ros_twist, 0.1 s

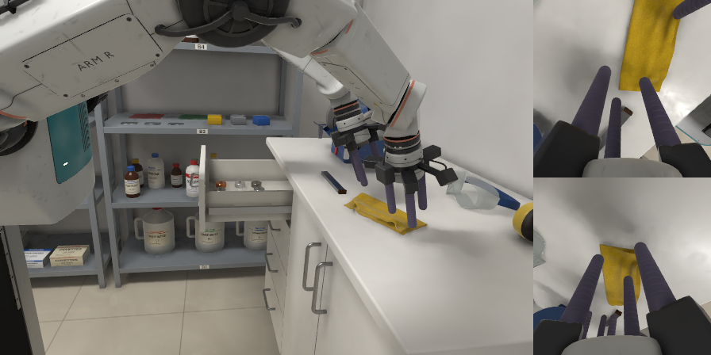R 794 -86 224, 34 12 -93, -29 -93 -22, 54. L 772 72 244, 35 -24 -91, -67 -74 -6, 50. Camera 385 -692 522, 16 93 -34, 99 -15 5

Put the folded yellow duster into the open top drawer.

right_twist: {linear: {x: -0.005, y: -0.129, z: 0.044}, angular: {x: 0.48, y: 0.00, z: -0.04}}
right_gripper: {position: 0.067}
left_twist: {linear: {x: -0.022, y: -0.032, z: -0.016}, angular: {x: 0.10, y: 0.32, z: 0.42}}
left_gripper: {position: 0.059}
